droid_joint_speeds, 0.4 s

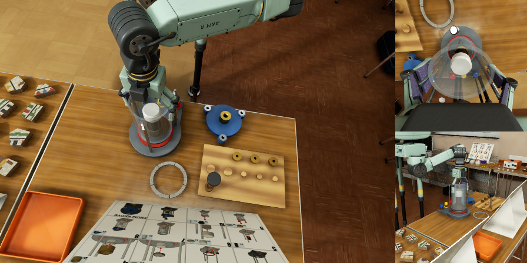R joints -72 108 73 126 66 93 130, 583 25 938, 0 0 -100, -13 -99 0, 107. Torso joints 614. Base. Camera 883 134 1457, -43 4 -90, -8 99 8

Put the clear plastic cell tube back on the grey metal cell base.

[0.00, -0.01, 0.03, 0.02, 0.03, -0.02, -0.01, 0.16, 0.000, 0.000, 0.000, 0.000]
